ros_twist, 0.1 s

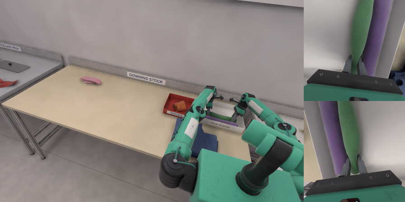R 786 -139 32, -20 21 -96, 98 -1 -21, 22. L 792 49 30, -17 -20 -96, -98 2 17, 17. Base. Camera -289 276 901, 76 18 -62, 29 -96 7

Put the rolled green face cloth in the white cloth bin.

right_twist: {linear: {x: 0.028, y: -0.001, z: -0.001}, angular: {x: -0.05, y: -0.08, z: 0.01}}
right_gripper: {position: 0.027}
left_twist: {linear: {x: 0.032, y: 0.003, z: -0.006}, angular: {x: -0.01, y: -0.14, z: 0.01}}
left_gripper: {position: 0.027}
cmd_vel: {linear: {x: 0.000, y: 0.000}, angular: {z: 0.00}}
